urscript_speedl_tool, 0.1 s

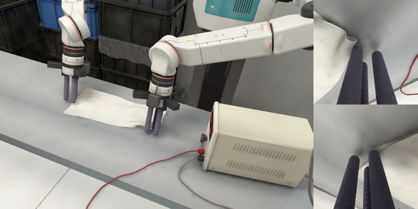R -261 551 713, -10 96 -24, 36 26 90, 20. L 30 551 575, -10 97 -24, 63 -12 -77, 19. Camera 569, 5 62 79, 100 -8 0

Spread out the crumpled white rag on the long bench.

speedl(in_tool([0.000, 0.106, -0.030, 0.00, 0.00, 0.00]), a=5) # right
rq_move(211) # right
speedl(in_tool([0.099, -0.059, -0.033, 0.00, 0.00, 0.00]), a=5) # left
rq_move(211) # left
